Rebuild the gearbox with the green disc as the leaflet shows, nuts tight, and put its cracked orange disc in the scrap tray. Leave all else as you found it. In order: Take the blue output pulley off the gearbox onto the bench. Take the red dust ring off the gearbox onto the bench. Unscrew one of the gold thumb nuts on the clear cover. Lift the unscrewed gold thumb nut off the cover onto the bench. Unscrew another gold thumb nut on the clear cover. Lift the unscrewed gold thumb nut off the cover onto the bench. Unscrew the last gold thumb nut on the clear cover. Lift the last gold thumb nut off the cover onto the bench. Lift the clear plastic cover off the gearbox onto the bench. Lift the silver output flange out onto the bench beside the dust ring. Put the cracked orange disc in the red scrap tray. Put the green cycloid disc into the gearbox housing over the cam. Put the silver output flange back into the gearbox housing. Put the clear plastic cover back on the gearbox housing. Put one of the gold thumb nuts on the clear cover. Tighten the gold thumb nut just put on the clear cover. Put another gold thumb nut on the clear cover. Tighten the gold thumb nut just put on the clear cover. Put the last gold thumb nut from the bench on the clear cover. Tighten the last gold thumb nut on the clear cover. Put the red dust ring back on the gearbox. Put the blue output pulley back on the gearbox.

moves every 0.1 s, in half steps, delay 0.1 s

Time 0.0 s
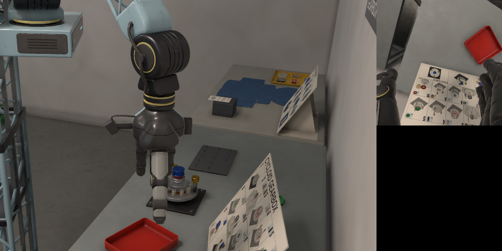C522 R492620455500600500486500599152t500408676i530590678m500590678r470590678e434466508

hold
Ri500503499r500503499
Ri500513494r500513494
Ri500520490r500520490
Ri500528483r500528483
Ri500522485r500522485
Ri500512490r500512490
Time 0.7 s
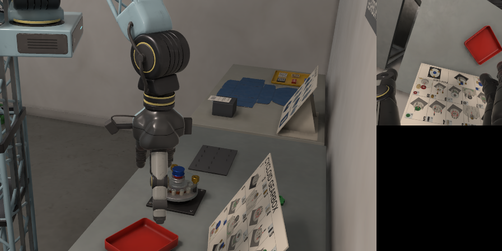C522 R492620455500600500486500599152t500407676i530618663m500590678r470618663e434466508

Ri500506494r500506494
Ri500504496r500504496
Ri500505495r500505495
R502494514t500504500m500497500
R503488534500504500500t500507500m500493500
R505476565500506500500t500510500m500490500
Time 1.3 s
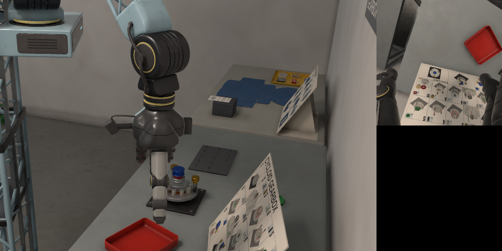C522 R493620456500600500487500599152t500410676i530620662m500588678r470620662e434464510

R507468592500508500500t500511500m500490500
R511460607500508500500t500510499m500490499
R510460611501510502500t500508499m500490499
R510460611501510502500t500506499m500490499
R510460611502510499500t500506500m500490500
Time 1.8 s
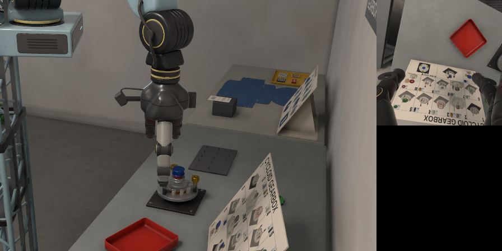C522 R494611480500600499495501600124t500424676i530619662m500571678r470619662e437450525

R510460613502510499500t500507500m500489500
R509460614502510501500t500508500m500488500
R510460613502510501500t500508500m500488500
R512460611502510501500t500509500m500488500
R510460611502510501500t500509500m500489500
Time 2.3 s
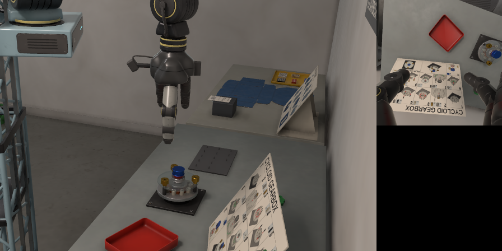C522 R497600511500600499505501600095t500435676i530619662m500553678r470619662e437437544

R510460611502508501500t500509500m500488500
R510460613500508500500t500509500m500488500
R510460613500510500500t500509500m500489500
R510460611502510499500t500509500m500495500
R510460611502510501500t500510500m500496500
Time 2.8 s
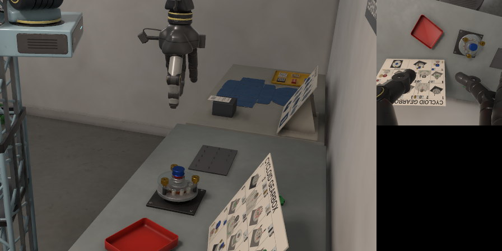C522 R499591537500600499513501599069t500446676i530619662m500538678r470619662e434428563

R509460609502510501500t500511500
R512460611502510501500t500512500
R510462611502510501500t500503499i500505496m500494499r500505496
R511462607500510500500t500514497i500502498m500477494r500502498
R508468591500508500500t500502500i500505495m500501500r500505495
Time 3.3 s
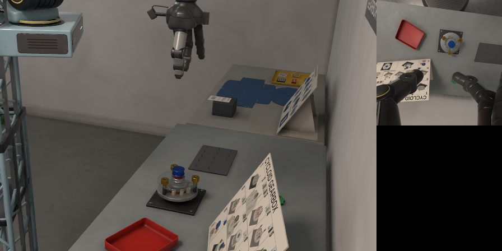C522 R502580567500600499522501597047t500459675i530620661m500529676r470620661e429422579

R506476569t500502500i500504496m500503501r500504496
R505486540502502501500t500499501i500503497m500513503r500503497
hold
R501500502
R500500500502500499500i500503497r500503497
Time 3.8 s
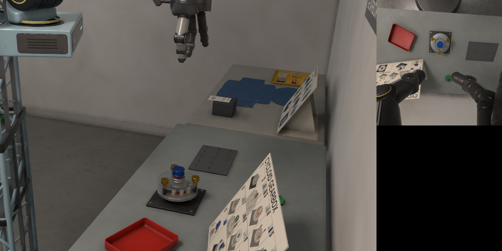C522 R503577577500600499525501597049t500462675i530618663m500535678r470618663e427421583

Ri500503497r500503497
hold
Ri500505496r500505496
R499504498i500506495r500506495
R500512500e501512502
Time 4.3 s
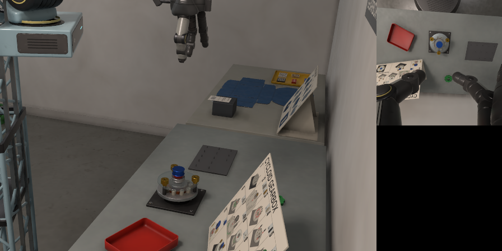C522 R503577577500600500525500597050t500462676i530617664m500535678r470617664e427421583

R500522500i500505496r500505496e499522504
R500530500i500505496r500505496e497532503
R500536500i500505496r500505496e498538501
R498544499i500503497r500503497e500544500
R500552500e504548499
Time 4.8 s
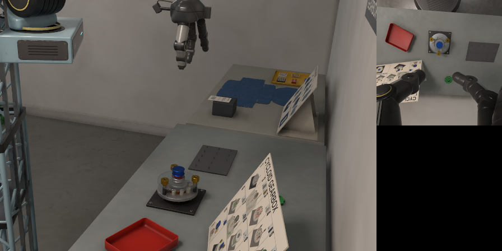C522 R503584577500600500525500597050t500462676i530623659m500535678r470623659e427429583

R500558500e509550495
R500552500e506548498
R500546500e500544500
R500544500e500544500
R498544501e500544500
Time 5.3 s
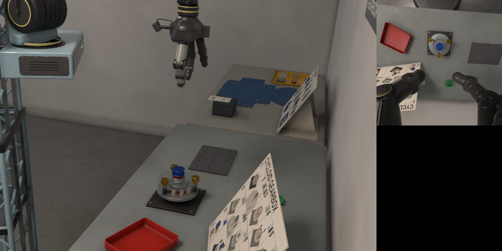C522 R503597577500600500525500597050t500462676i530624657m500535678r470624657e428441583

R500544500e500544500
R500542500e498544501
R500544500e500544500
R500544500e500544500
R500542500e498544501
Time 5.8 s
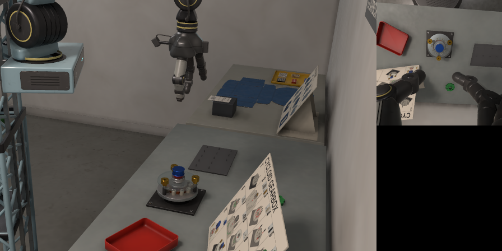C522 R503608577500600500525500597050t500462676i530624657m500535678r470624657e428452583

R500544500e500544500
R500544500e500544500
R500544500e500544500
R500542500e498544501
R500544500e500544500
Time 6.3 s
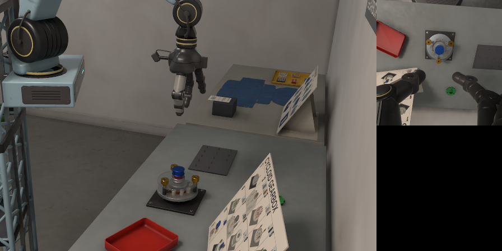C522 R503620577500600500525500597050t500462676i530624657m500535678r470624657e428463583

R500544500e500544500
R500546500e500544500
R500542500e498544501
R500544500e498544501
R500544500e498544501
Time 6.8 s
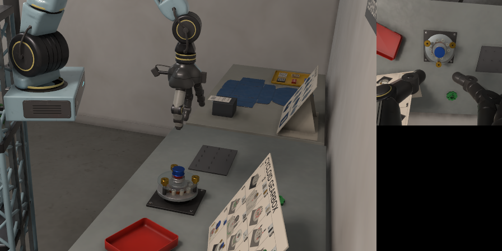C522 R503630577500600500525500597050t500462676i530624657m500535678r470624657e428474583

R500544500e500544500
R500542500e498542501
R500544500e500544500
R500544500e500544500
R500544500e500544500
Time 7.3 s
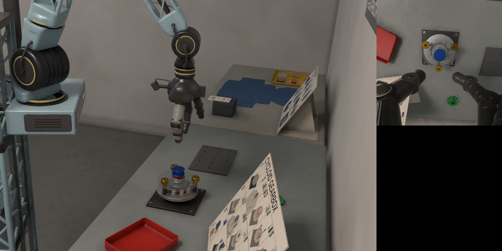C522 R503642577500600500525500597050t500462676i530624657m500535678r470624657e428485583

R500542500e498544501
R500544500e498544501
R500542500e496544501
R500536500e493542504
R500526500e491534505
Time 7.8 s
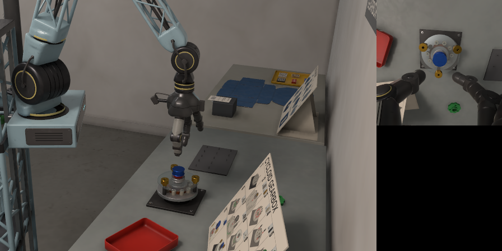C522 R503653577500600500525500597050t500462676i530624657m500535678r470624657e428496583

R500518500e494522502
hold
hold
hold
R498502501
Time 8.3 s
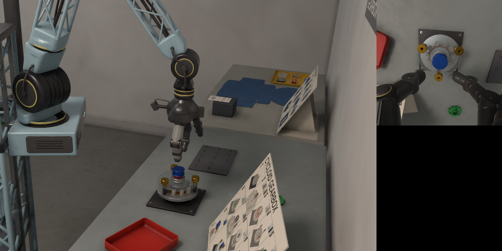C522 R503655577500600500525500597050t500462676i530624657m500535678r470624657e427499583

hold
hold
R497522503
R493546504500502500500
R493562504
R496562501
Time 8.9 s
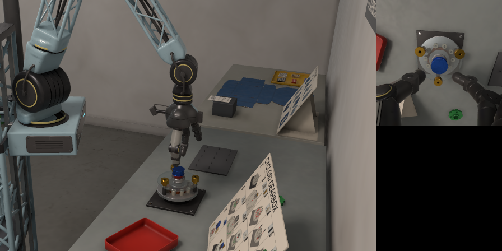C522 R502663577500600500526500597050t500462676i530624657m500535678r470624657e432501582

R497552503
R499538502
R500518500
hold
hold
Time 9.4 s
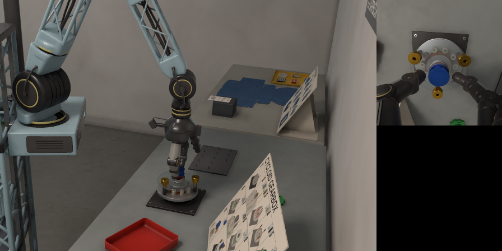C522 R502671578500600500526500597050t500462676i530624657m500535678r470624657e439504580

R500500500
hold
Rt500503500m500497500
Rt500504500m500495500
Rt500504500
Rt500504500m500495500
Rt500504500m500495500
Rt500504500
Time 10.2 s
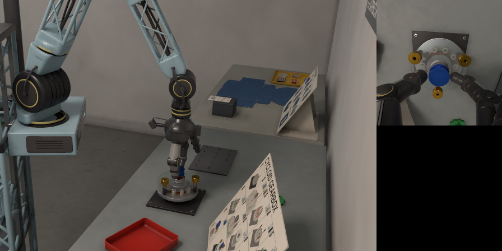C522 R502671578500600500526500597040t500466676i530624657m500530678r470624657e439504580

Rt500504500m500495500
Rt500504500m500500501
Rt500504500m500501500
Rt500505499i500499501m500490497r500499501
Rt500517494i500494505m500470488r500494505
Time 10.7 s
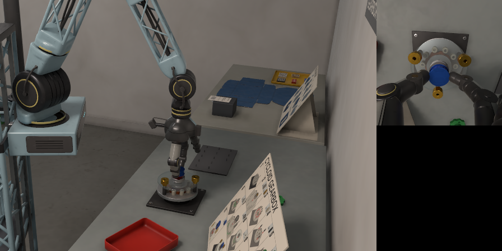C522 R502671578500600500526500597033t500471676i530624657m500527678r470624657e439504580

Rt500528488i500493506m500453476r500493506
R500494500t500532485i500492506m500451472r500492506
R500480500t500533485i500492506m500451472r500492506
R497472511i500492506r500492506
R491470529i500492505r500492505
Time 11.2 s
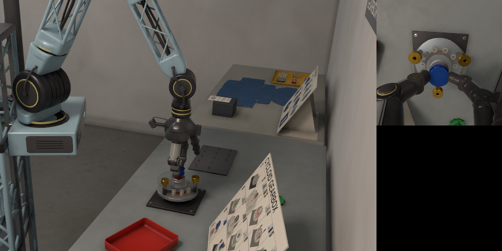C522 R502669578500600500526500597029t500472675i530614665m500524677r470614665e436503581

R485484558i500492505r500492505
R478498585i500492505r500492505
R470512604i500492505r500492505
R470520610i500492505r500492505
R468526610
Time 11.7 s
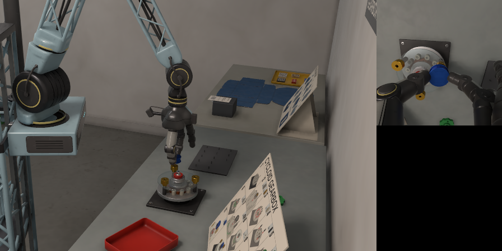C522 R497667596500600500526500597029t500473675i530602673m500524677r470602673e434501590

R470530608
R471542599
R478560585
R483568559
R492560531
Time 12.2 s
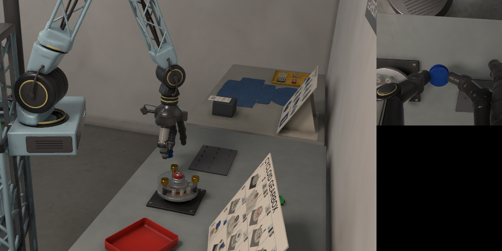C522 R490679621500600500526500597029t500473675i530598675m500524677r470598675e446506602

R497540511
hold
R500504500
hold
hold
